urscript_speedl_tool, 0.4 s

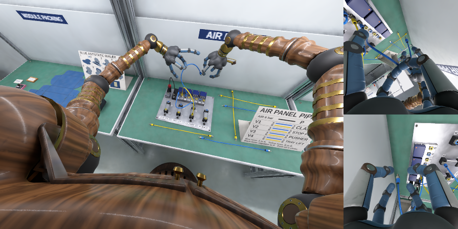R 281 609 733, -17 96 24, -84 -1 -54, 58, tips 0 -39 179, 38 0 179, 0 39 179, -38 0 179. L 105 555 728, 82 57 -6, 3 6 100, 0, tips 0 6 163, 115 0 177, -1 -11 164, -116 0 177. Base. Camera 872, 0 87 50, 100 0 0

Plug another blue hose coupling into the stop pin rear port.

speedl(in_tool([-0.078, 0.057, 0.083, 0.07, -0.03, -0.03]), a=5) # right
rq_move(195) # right
set_thumb([0.000, 0.018, -0.006]) # right
set_index([-0.026, 0.000, -0.009]) # right
set_middle([-0.002, -0.026, -0.009]) # right
set_ring([0.026, 0.000, -0.009]) # right
speedl(in_tool([0.003, 0.001, -0.001, 0.00, 0.00, 0.00]), a=5) # left
rq_move(255) # left
set_thumb([0.000, 0.000, 0.000]) # left
set_index([0.000, 0.000, 0.000]) # left
set_middle([0.000, 0.000, 0.000]) # left
set_ring([0.000, 0.000, 0.000]) # left
set_base([0.000, 0.000, 0.000])
